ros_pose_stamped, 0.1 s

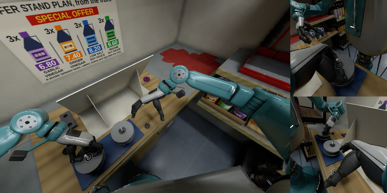R 363 -63 113, -45 13 -88, 29 96 0, 96, tips 15 -17 121, 21 111 121, 4 111 123. L 247 178 76, -47 -6 -88, -13 99 0, 22, tips 17 -20 106, 17 -71 107, 6 -44 67. Base. Camera 130 -13 525, 65 -11 -75, -16 -99 0
right_pose: {position: {x: 0.3631, y: -0.0632, z: 0.1128}, orientation: {x: -0.142, y: -0.960, z: -0.034, w: 0.241}}
right_gripper: {position: 0.0960}
right_thumb: {thumb_x: 0.0155, thumb_y: -0.0172, thumb_z: 0.1205}
right_index: {index_x: 0.0210, index_y: 0.1110, index_z: 0.1211}
right_middle: {middle_x: 0.0040, middle_y: 0.1114, middle_z: 0.1227}
left_pose: {position: {x: 0.2471, y: 0.1782, z: 0.0759}, orientation: {x: 0.063, y: -0.968, z: 0.017, w: 0.241}}
left_gripper: {position: 0.0225}
left_thumb: {thumb_x: 0.0172, thumb_y: -0.0197, thumb_z: 0.1060}
left_index: {index_x: 0.0169, index_y: -0.0706, index_z: 0.1070}
left_middle: {middle_x: 0.0063, middle_y: -0.0437, middle_z: 0.0673}
base: {forward: 0.0000, left: 0.0000, turn_left: 0.000}

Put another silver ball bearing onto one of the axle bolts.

right_pose: {position: {x: 0.3631, y: -0.0632, z: 0.1130}, orientation: {x: -0.142, y: -0.960, z: -0.034, w: 0.241}}
right_thumb: {thumb_x: 0.0148, thumb_y: -0.0181, thumb_z: 0.1203}
right_index: {index_x: 0.0209, index_y: 0.1109, index_z: 0.1211}
right_middle: {middle_x: 0.0040, middle_y: 0.1119, middle_z: 0.1220}
left_pose: {position: {x: 0.2473, y: 0.1796, z: 0.0811}, orientation: {x: 0.063, y: -0.968, z: 0.017, w: 0.241}}
left_gripper: {position: 0.0278}
left_thumb: {thumb_x: 0.0154, thumb_y: -0.0169, thumb_z: 0.1067}
left_index: {index_x: 0.0165, index_y: -0.0746, index_z: 0.1075}
left_middle: {middle_x: 0.0063, middle_y: -0.0437, middle_z: 0.0713}
